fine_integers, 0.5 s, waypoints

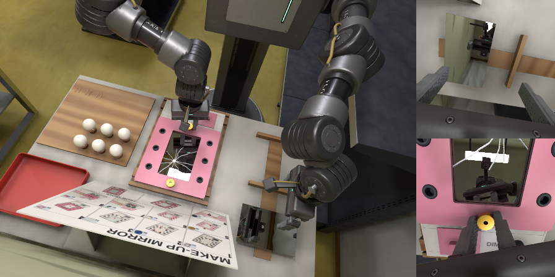R 473 -152 45, 0 0 -100, 24 -97 0, 26. L 698 147 146, 0 -1 -100, -100 9 0, 110. Base. Camera 899 -81 767, -48 0 -88, -18 98 10
47255,-15227,4472,-31146,-3859,-44,2551,69774,14677,14618,21193,-23140,83,11000,0,0,0

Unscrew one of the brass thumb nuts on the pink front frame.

47278,-15132,4453,-30269,-8506,-20,0,69771,14662,14623,21194,-23140,83,11000,0,0,0
